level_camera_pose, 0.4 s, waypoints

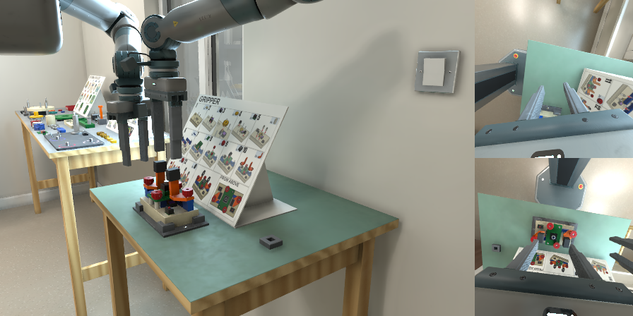R -164 201 838, -1 100 0, -58 0 82, 80. L -288 268 1007, 0 100 0, 58 0 81, 50. Base. Camera 367, 0 25 97, 100 0 0
R459550460499600500442500582080 L428567502500600500558500581050 B500500500

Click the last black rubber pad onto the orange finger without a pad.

R478545439500600500443500582080 L428567501500600500558500581050
